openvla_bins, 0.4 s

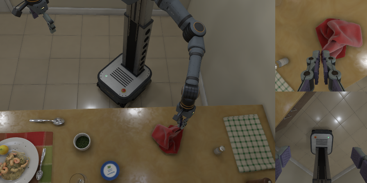R -407 -294 1005, -8 45 89, -75 -62 24, 106. L 220 168 1154, -4 73 68, -78 -45 43, 5. Camera 1295, 8 -45 -89

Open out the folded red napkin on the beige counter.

128 128 128 128 128 128 255 122 114 76 117 157 148 4
